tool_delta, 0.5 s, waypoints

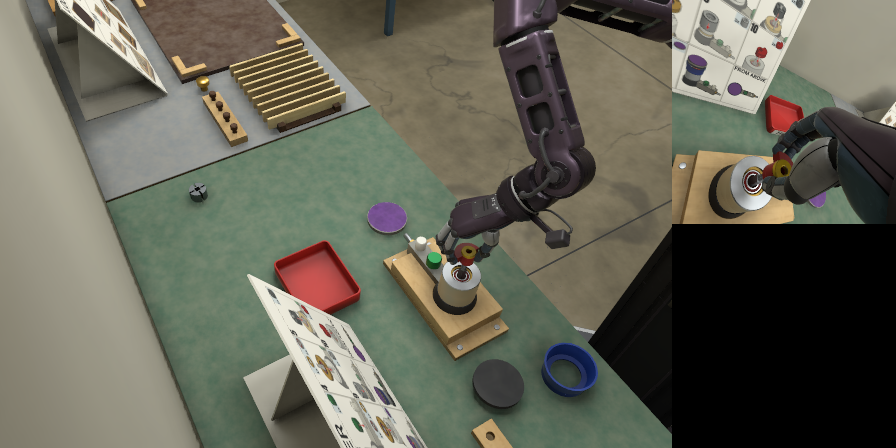R 196 704 507, 0 100 0, -100 0 7, 25, tips 13 20 105, 20 55 105, 5 58 105, -8 35 47, -18 35 43. Base. Camera 861, 0 78 63, 100 0 0

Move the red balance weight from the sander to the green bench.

R581519501499498508485t501519495i499491497m500489496r500500500l500500500 B500500500
